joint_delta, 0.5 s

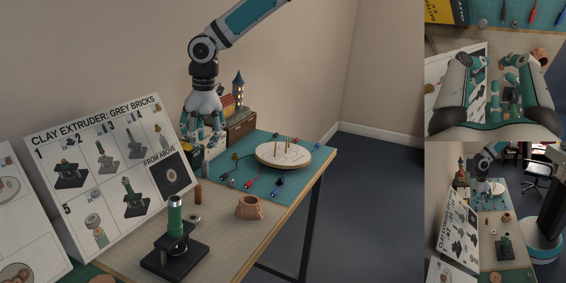R joints -11 60 70 0 50 -108, 712 123 164, 0 0 -100, -48 88 0, 44, tips 0 -30 147, 28 -9 147, 17 24 146, -18 24 146, -28 -9 147. Torso joints 855. Camera 356 998 584, 32 -85 -41, -93 -36 2

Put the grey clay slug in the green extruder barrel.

R566557451496492408501t500500499i500500500m501500500r500501500l500500500
